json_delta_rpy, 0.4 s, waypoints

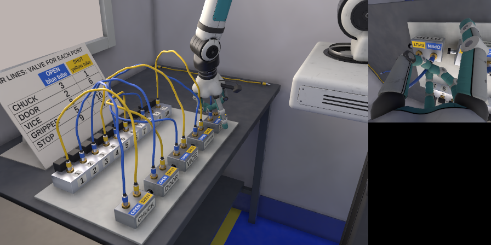R 458 -34 949, 4 -32 -95, 81 56 -15, 0, tips 0 -7 133, 89 -29 145, 4 3 131, -6 7 134, -90 -29 145. Base. Camera 54 900 1442, 42 -77 -47, -88 -47 -1

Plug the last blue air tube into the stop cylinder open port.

{"arm": {"position": {"x": 0.2, "y": 0.4, "z": 1.5}, "thumb": {"thumb_x": 0.0, "thumb_y": -3.9, "thumb_z": -3.9}, "index": {"index_x": 13.0, "index_y": -5.0, "index_z": -8.0}, "middle": {"middle_x": 3.0, "middle_y": 7.1, "middle_z": 0.1}, "ring": {"ring_x": -1.0, "ring_y": 2.0, "ring_z": -2.9}, "little": {"little_x": -13.0, "little_y": -4.0, "little_z": -8.0}}}
